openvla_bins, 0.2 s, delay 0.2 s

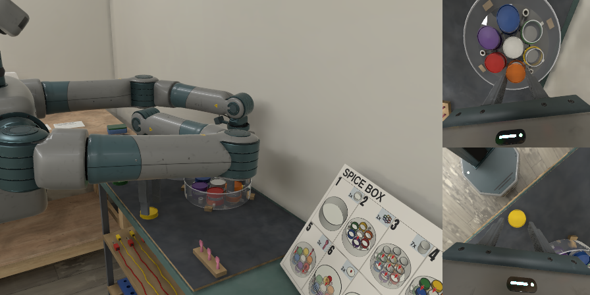R -209 170 1231, -2 93 36, 28 -34 90, 68. L 48 117 1324, -2 93 36, 59 -28 76, 53. Base. Camera 646, 2 -94 -35

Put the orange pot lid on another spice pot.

128 128 128 128 128 128 136 128 128 128 128 128 128 83 128 128 128
